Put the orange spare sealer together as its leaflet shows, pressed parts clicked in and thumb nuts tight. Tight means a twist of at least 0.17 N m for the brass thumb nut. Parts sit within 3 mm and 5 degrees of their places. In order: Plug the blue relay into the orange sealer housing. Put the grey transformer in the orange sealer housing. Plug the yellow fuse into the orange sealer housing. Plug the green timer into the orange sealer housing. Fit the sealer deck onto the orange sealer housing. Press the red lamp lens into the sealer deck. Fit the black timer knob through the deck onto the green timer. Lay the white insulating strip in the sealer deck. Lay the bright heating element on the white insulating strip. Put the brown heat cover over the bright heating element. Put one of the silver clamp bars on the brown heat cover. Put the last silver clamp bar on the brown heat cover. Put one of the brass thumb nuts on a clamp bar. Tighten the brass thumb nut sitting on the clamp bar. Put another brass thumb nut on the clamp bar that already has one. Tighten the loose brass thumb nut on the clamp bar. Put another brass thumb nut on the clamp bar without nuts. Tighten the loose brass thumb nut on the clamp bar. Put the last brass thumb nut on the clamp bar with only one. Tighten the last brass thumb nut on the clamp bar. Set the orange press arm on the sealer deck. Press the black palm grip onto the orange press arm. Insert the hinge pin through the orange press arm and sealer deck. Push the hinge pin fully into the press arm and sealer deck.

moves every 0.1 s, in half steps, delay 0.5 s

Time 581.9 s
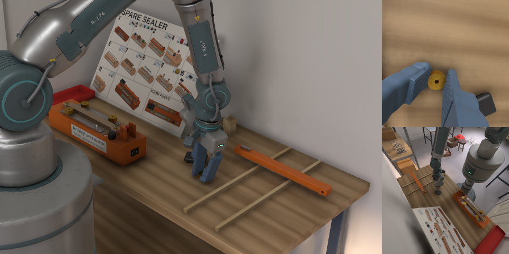C528 R510718603491599512442485580022e484567573

R462418511500492500500
R452424514499492502500
R439438521499492502500
R428454530500492503500
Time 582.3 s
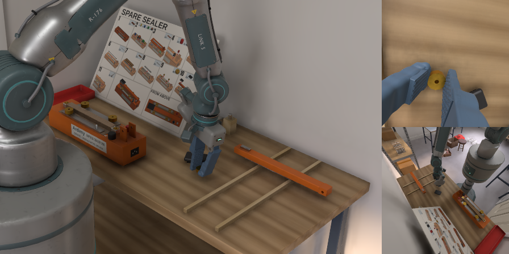C528 R507711603491599512440485578022e480561571

R420468535500492503500
R417476537502494501500
R414482537500494500500
R413480536500494500500
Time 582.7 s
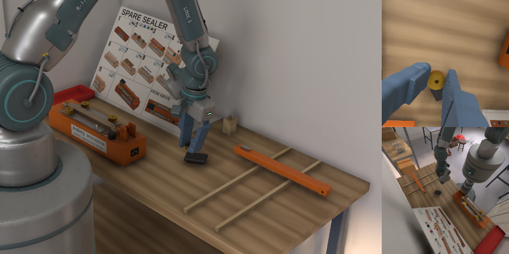C528 R500697606491599512436485575022e471551569

R416480537502494501500
R415480536502494501500
R417486537
R418492537500496503500
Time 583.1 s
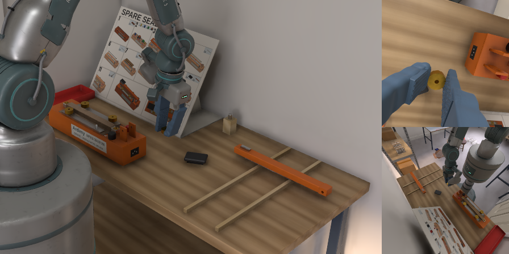C528 R483691613490599511432485572022e459545571

R419500538500496503500
R419508538
R417514538
R421518537
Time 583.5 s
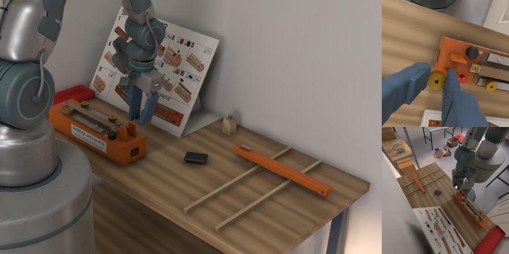C528 R463687622490599510429486569022e445541575

R440528527
R464536516
R483532506
R494520500
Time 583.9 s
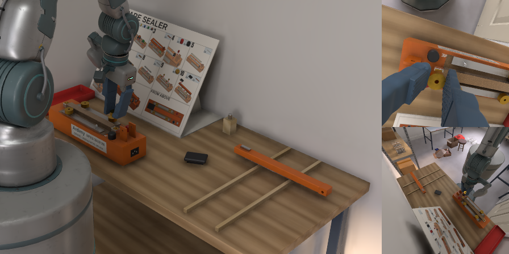C528 R449689629489599510428486568022e439541579

R498508496
hold
hold
hold
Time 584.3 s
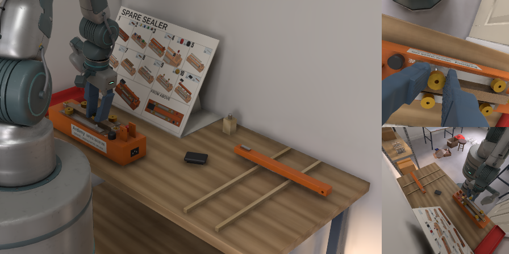C528 R437696635489599510428485568022e433547588

hold
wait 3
R501500499
R501502499
R501504499
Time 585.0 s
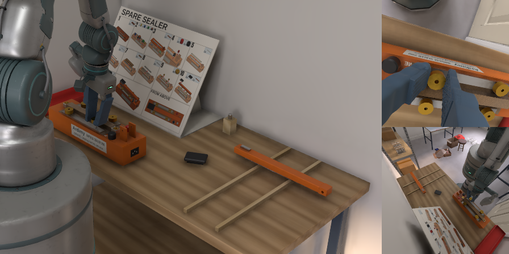C528 R437697635489599510428485568022e433547589

R500504497
R501504496
R501504496
R500506497
R499506499
hold
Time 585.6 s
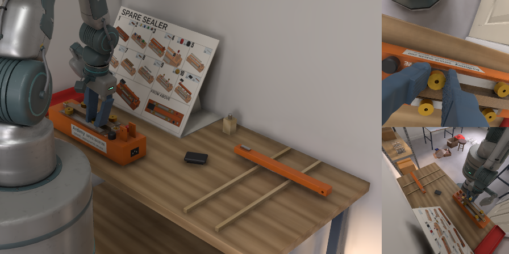C528 R437698635489599510428485568022e434548590

hold
hold
R499498499500500500515
R499498499500500500505
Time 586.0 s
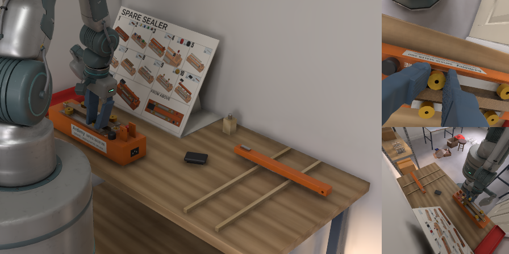C528 R438700635489599510428485568022e434549591

hold
R500498497
hold
hold
hold
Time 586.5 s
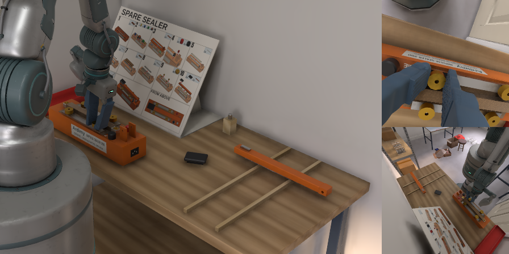C528 R438700635489599510428485568028e434550591

hold
hold
R500494497
R500488497
R497484497
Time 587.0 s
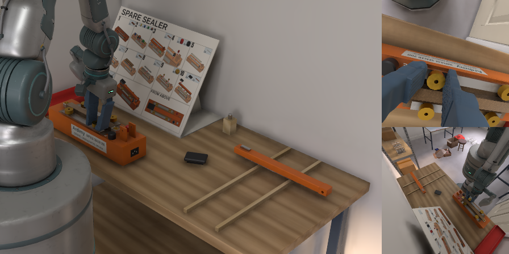C528 R438700635489599510428485568027e434550591

R497482497501500499495
R503486494497500495500
R510490492491500492490
R512494492488500489500
R515498490490500488497
R514498491491500489500
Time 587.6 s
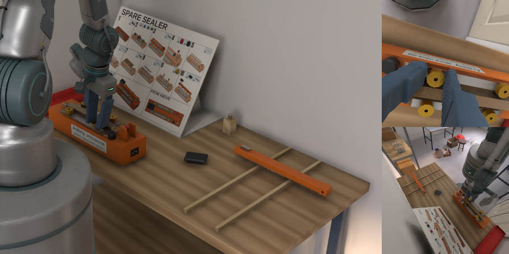C528 R437698635489599510428485568027e433548589

R510500493494500492500
R504510496496500496500
R501520496
R500516497
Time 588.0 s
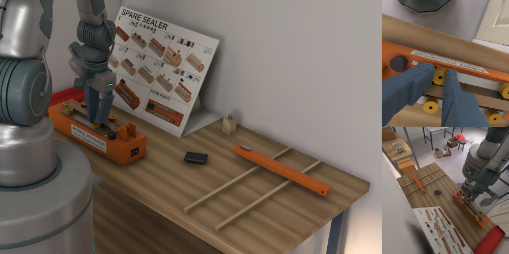C528 R440697634496600503428495569014e432548589

hold
hold
R499516496500544500500
R497516494500588500500
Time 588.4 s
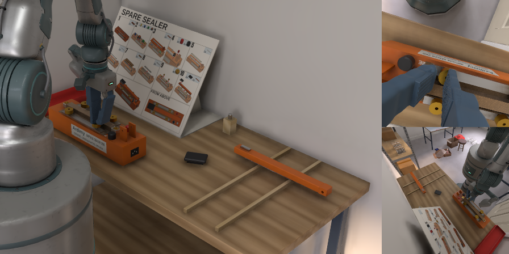C528 R441698633500600500427500569014e431549591

R497516495500610500500
R496516495498612499500
R495516496498614499500
R494516497498612500500
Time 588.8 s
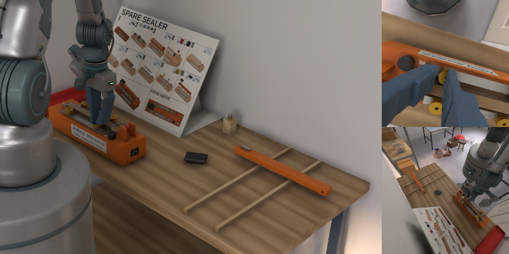C528 R441698633499600500435499576014e431549591

R494516499500612500500
R494516500500612500500
R496516500501614502500
R496516501500612503500
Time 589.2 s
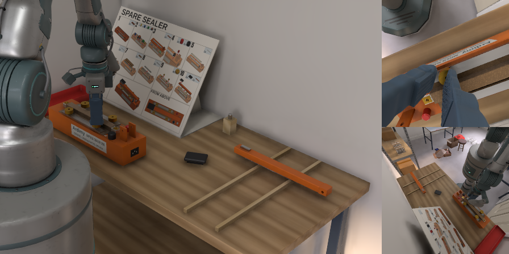C528 R441698633500600500508500600014e431549591

R496516502499612502500
R496516503499606502500
R496516501500568500500
R496516502500528500500
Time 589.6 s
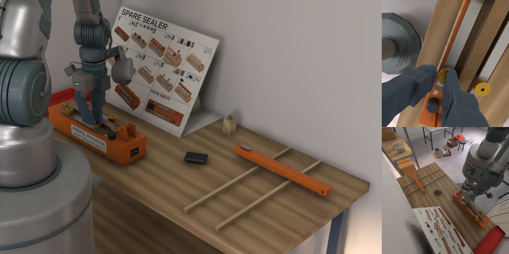C528 R440698633500600500577499564014e430549591

hold
R498516500
R498514500
R498504500
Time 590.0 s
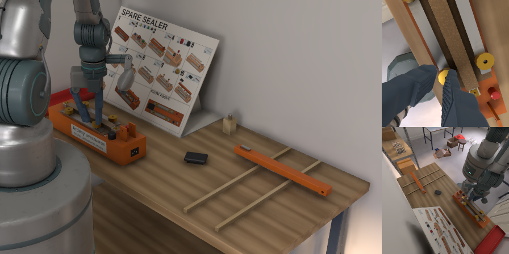C528 R440698633500600500600500504014e430549591

R498494500502492502500
R498492498502454502500
R498494494500414500500
R499496494500392500500
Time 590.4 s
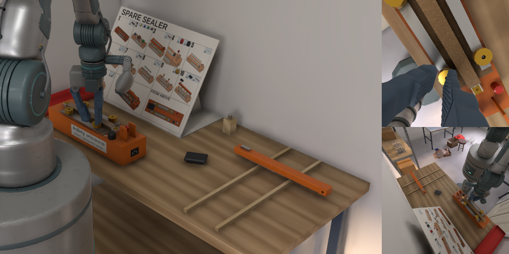C528 R440698633501600500600499498014e430549591

R500496494502388501500
R503496495502388501500
R504498495500388500500
R503498498500388500500
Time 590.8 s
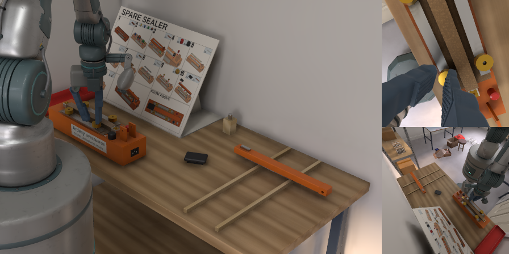C528 R440697633500600500598500520014e430548590

R501498497500386500500
R501498498502386499500
R502498498502388500500
R502498498500388500500
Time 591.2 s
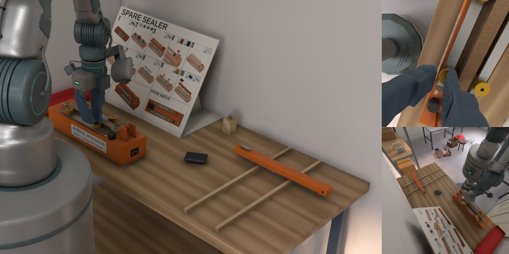C528 R440697633500600500546500589014e430548590

R503498499500388500500
R501498498500388500500
R501498499500388500500
R501498502500388500500
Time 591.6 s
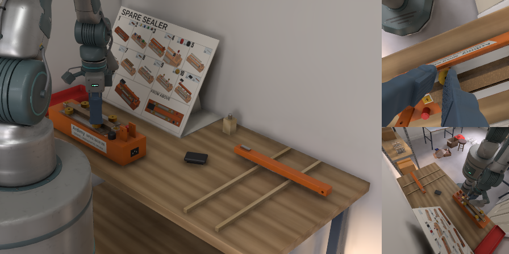C528 R441697633500600500467500594014e431548590

R501498502500388500500
R500498500500388500500
R500498500500388500500
R498498500500388500500
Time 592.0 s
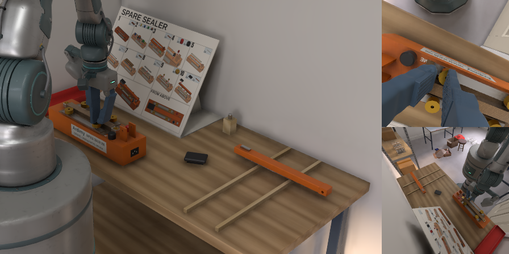C528 R441697633500600500414500550014e431548590

R498498499500386500500
R498498499500386500500
R497498500500388500500
R497498499500388500500
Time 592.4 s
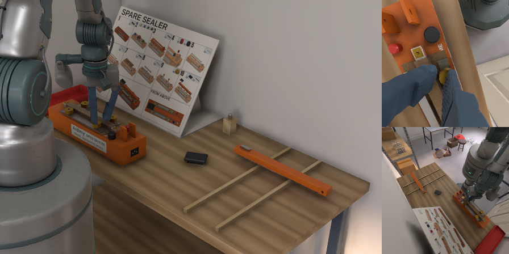C528 R441697634500600500407500463014e431549591

R497498497500388500500
R497496496500388500500
R496496496500388500500
R497498497500388500500
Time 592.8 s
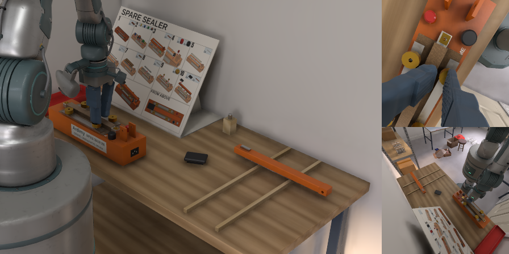C528 R441698634500600500463500407014e431549591

R497500497500394500500
R500508497500432500500
R499516496501482499500
R500516497502542499500
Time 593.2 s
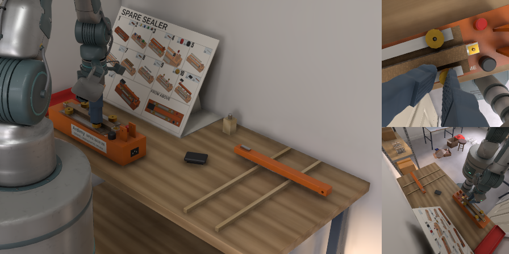C528 R440697634500600500542500409014e430549591

R502516499500586500500
R503516497500610503500
R502516497500616503500
R502516496500616500500
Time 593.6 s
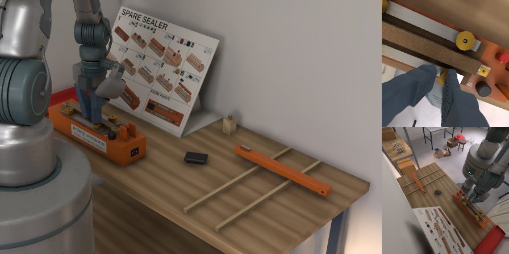C528 R440698634500600500580500439014e430549591

R501516496500616500500
R502516496500616500500
R501516496500614502500
R500516496501614502500
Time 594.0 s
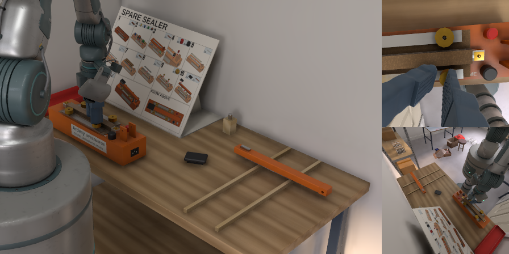C528 R440698634500600500533500406014e430549591

R500516496500616500500
R499516496501616499500
R498516496501614498500
R497516497500614500500
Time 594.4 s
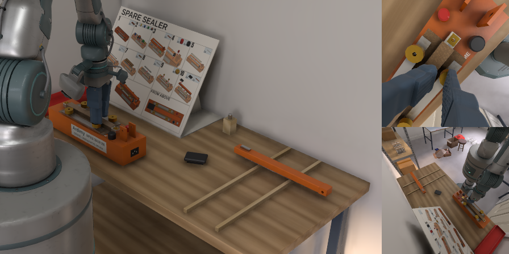C528 R441698634500600500446500416014e431549591

R496516497500616500500
R496516496502616500500
R497516497502616500500
R497516499500616500500
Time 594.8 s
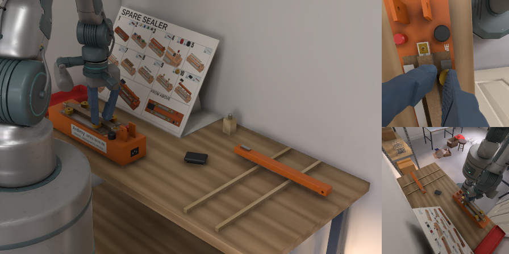C528 R441698633500600500402500481014e431549591

R497516500500616500500
R496516499500614500500
R496516500500614500500
R498516499500616500500
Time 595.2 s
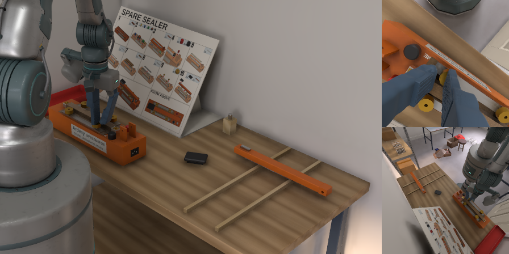C528 R441698633500600500418499558014e431549591

R498516500500616500500
R498516500500614500500
R498516501500614500500
R498516501500616500500
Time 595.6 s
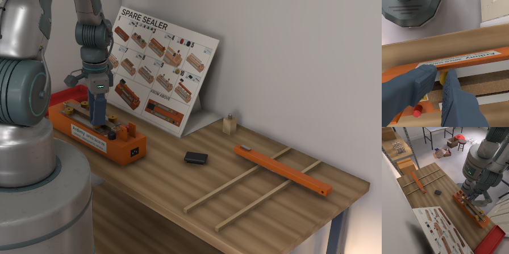C528 R440698632499600500485500599014e431549591

R500516503498616501500
R502516501499614502500
R502516501500608500500
R502516501500570500500
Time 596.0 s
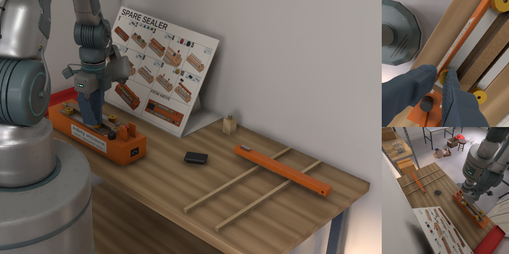C528 R440698633500600501561500579014e430549591

R502516498500530500500
hold
hold
R502506498
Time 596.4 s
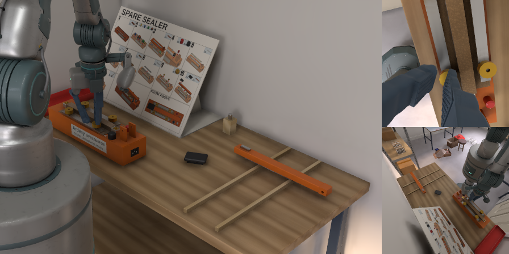C528 R439698633500600500598500520014e430549591

R502496496500494500500
R502494496500456500500
R500494494500414500500
R499494494500392500500
R500496494502388501500
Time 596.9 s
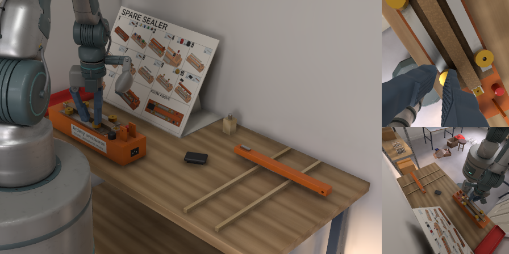C528 R439698634500600500600500499014e430549591

R503496495502388501500
R504498495500388500500
R503498498500386500500
R501498497500386500500
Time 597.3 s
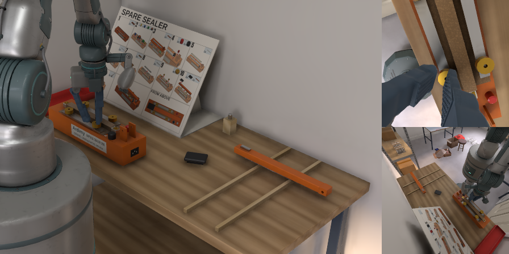C528 R440698633500600500592500538014e430548591

R501498498502388499500
R502498498502388500500
R502498498500388500500
R503498499500388500500
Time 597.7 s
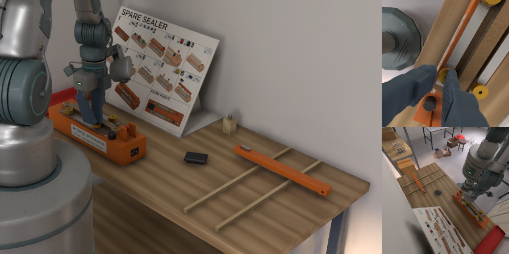C528 R440697633500600500546500589014e431548590

R500498500500388500500
R500498500500388500500
R500498500500388500500
R500498500500388500500
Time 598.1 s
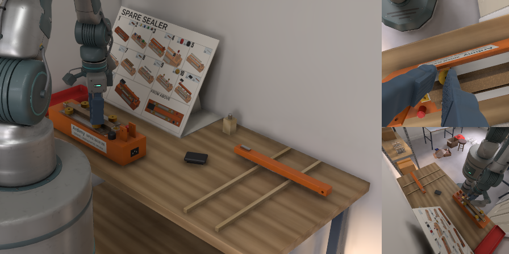C528 R441697633500600500457500590014e431548590

R500498500500388500500
R500498500500386500500
R500498500500386500500
R498498499500388500500
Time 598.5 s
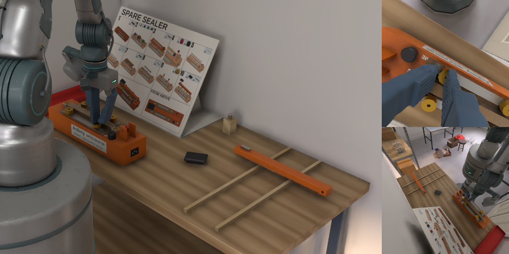C528 R441698633500600500405500532014e431548591

R497498501500388500500
R497498500500388500500
R497498499500388500500
R497498497500388500500
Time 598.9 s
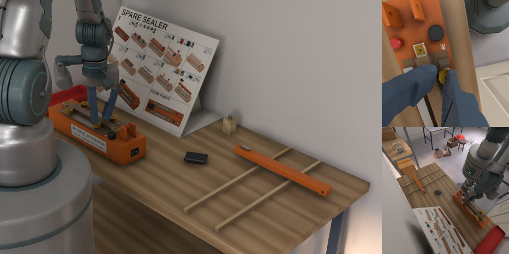C528 R441698634500600500407500462014e431549591

R497496496500388500500
R498496496500388500500
R497498495500388500500
R498500495500394500500
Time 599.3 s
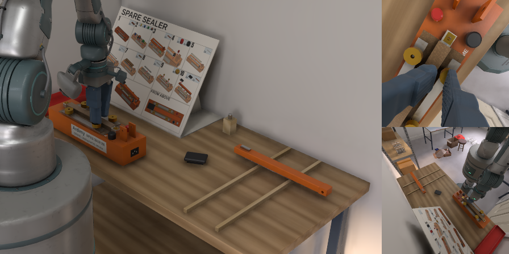C528 R441698634500600500473500404014e430549591

R498508496500432500500
R500516497500480500500
R502516499500542500500
R502516499500588500500
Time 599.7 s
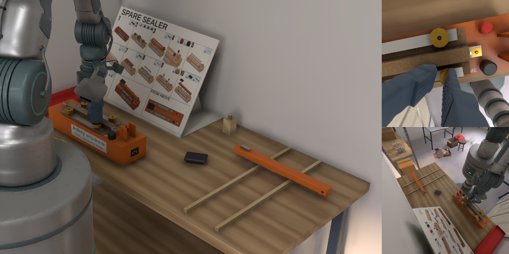C528 R440698634500600500551500414014e430549591

R501516499500610500500
R501516498502614501500
R501516498502616501500
R502516499500616500500
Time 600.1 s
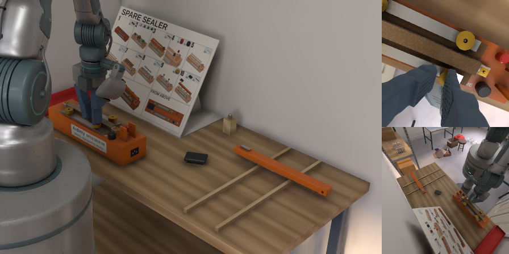C528 R440698634500600500578500438014e430549592

R502516498500616500500
R502516498500616502500
R501516497503616501500
R501516497502614499500
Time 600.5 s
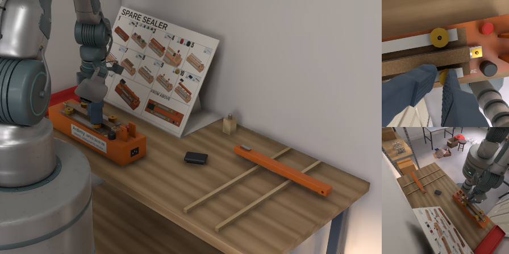C528 R440698634500600500514500401014e431549592

R500516497501614499500
R501516496500616500500
R500516496500616500500
R499516496500616500500
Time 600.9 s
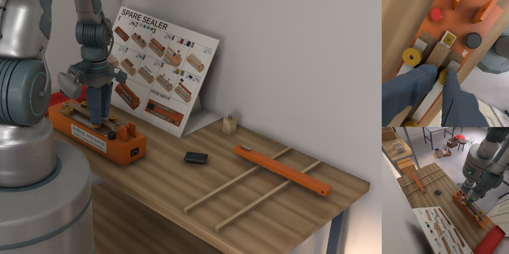C528 R441698634500600500446500416014e431550592

R498516496502614500500
R497516497502614500500
R497516497500616500500
R496516498499616498500
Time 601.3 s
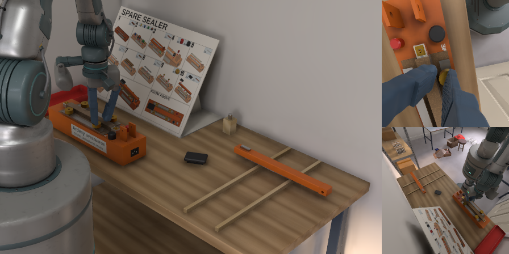C528 R441698633500600500400500491014e431549591

R496516499499616499500
R497516498500614500500
R496516499500614500500
R496516499500616500500
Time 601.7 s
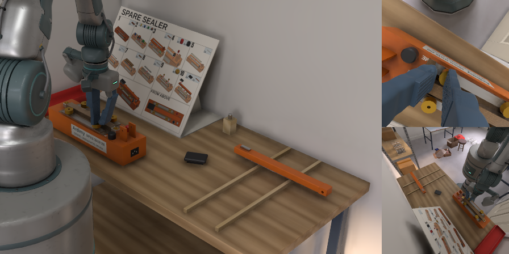C528 R441698633499600501425499566014e431549591

R496516500500616500500
R498516501500614500500
R498516501500614500500
R498516501498616501500
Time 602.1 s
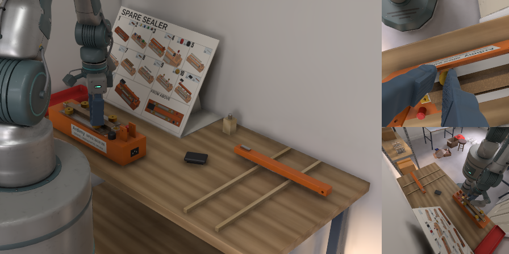C528 R440698632500600500496500600014e431549591

R499516502499616502500
R499516502500608500500
R500516500500570500500
hold
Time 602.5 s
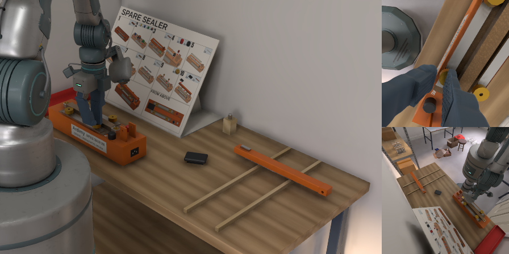C528 R440698633500600500569500572014e430549591

hold
R500516498500502500500
hold
hold
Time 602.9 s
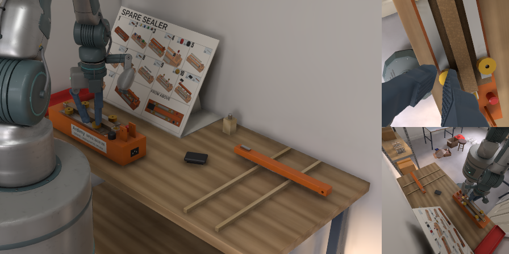C528 R440698633500600500600500504014e430549591

R500504498
R500494498500494502500
R500492496502456500500
R500494494502416500500
